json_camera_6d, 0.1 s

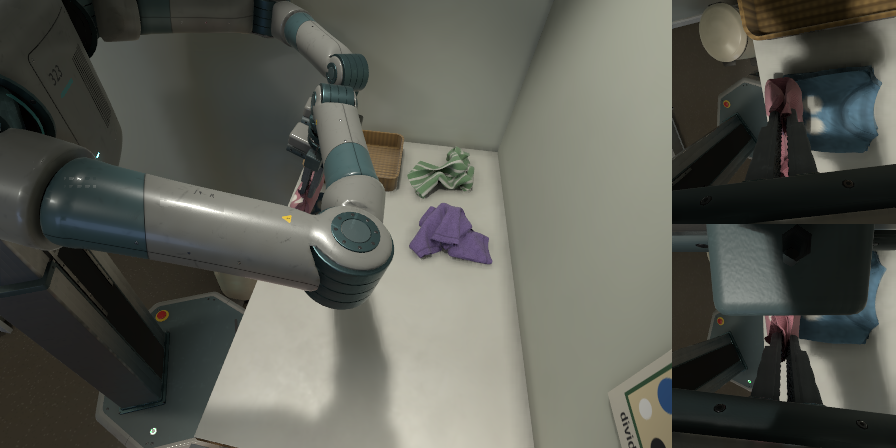R -65 -80 904, -24 51 82, 90 44 -1, 7. L -46 -148 968, -27 61 75, 94 32 7, 8. Base. Camera 772, -1 -67 -74
{"right": {"position": [-0.065, -0.080, 0.904], "rotation": [0.369, -0.738, 0.565, 0.898, 0.439, -0.014], "gripper": 0.007}, "left": {"position": [-0.046, -0.148, 0.968], "rotation": [0.196, -0.727, 0.658, 0.944, 0.322, 0.075], "gripper": 0.008}, "base": [0.000, 0.000, 0.000]}

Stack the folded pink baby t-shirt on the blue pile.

{"right": {"position": [-0.046, -0.069, 0.910], "rotation": [0.369, -0.738, 0.564, 0.899, 0.437, -0.017], "gripper": 0.007}, "left": {"position": [-0.025, -0.137, 0.974], "rotation": [0.194, -0.729, 0.657, 0.946, 0.316, 0.072], "gripper": 0.005}, "base": [0.000, 0.000, 0.000]}
